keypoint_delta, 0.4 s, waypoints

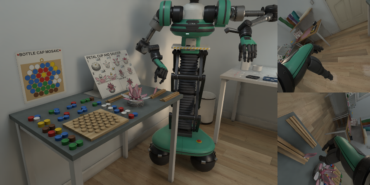R 128 358 1274, -31 91 -28, 80 9 -59, 10, tips 15 29 125, 15 65 126, 7 44 74, -10 40 66, -21 39 59. L 597 200 1174, -3 99 -14, 19 14 97, 96, tips 15 12 123, 21 -106 124, 4 -106 125, -13 -107 122, -28 -104 102. Base. Camera 476, 0 32 95, 100 -1 0

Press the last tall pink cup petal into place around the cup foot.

R500512500497499502504500497t500499500i500500500m500500500r500500500l500500500 L500500500 B500500500
